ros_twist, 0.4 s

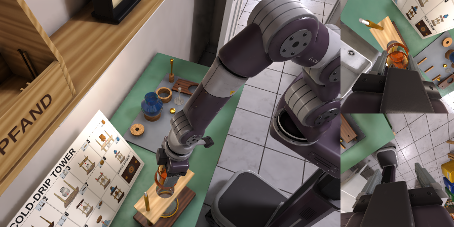R 335 -240 278, 0 0 -100, 0 -100 0, 94. L 262 504 250, 13 15 -98, 79 -61 1, 56. Base. Camera 35 754 959, 41 -46 -79, -74 -67 1

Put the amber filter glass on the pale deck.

right_twist: {linear: {x: 0.000, y: 0.000, z: 0.000}, angular: {x: 0.00, y: 0.00, z: 0.00}}
right_gripper: {position: 0.094}
left_twist: {linear: {x: -0.016, y: 0.020, z: -0.023}, angular: {x: 0.00, y: 0.00, z: 0.00}}
left_gripper: {position: 0.047}
cmd_vel: {linear: {x: 0.000, y: 0.000}, angular: {z: 0.000}}
